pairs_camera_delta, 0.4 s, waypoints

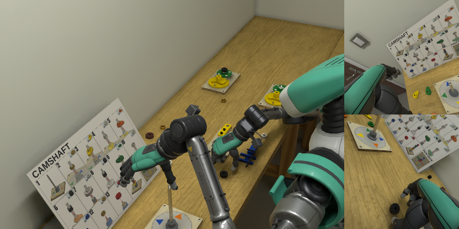R 174 183 1507, 5 82 57, -100 8 -3, 32, tips 15 15 124, 15 79 125, 6 43 74, -10 40 66, -21 39 59. L -51 164 1089, 4 82 58, 95 15 -28, 96, tips 15 12 123, 21 -106 124, 4 -106 125, -13 -107 122, -28 -104 102. Base. Camera 1059, -4 -82 -57

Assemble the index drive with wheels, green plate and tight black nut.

R: position x=+1 y=+16 z=+11 rotation rx=+0.0 ry=+0.0 rz=+0.1 grip=-5 thumb thumb_x=+0 thumb_y=+4 thumb_z=+0 index index_x=+0 index_y=-5 index_z=+0 middle middle_x=+0 middle_y=+0 middle_z=+0 ring ring_x=+0 ring_y=+0 ring_z=+0 little little_x=+0 little_y=+0 little_z=-1 | L: position x=+0 y=+0 z=+0 | base forward=+0 left=+0 turn_left=+0.0
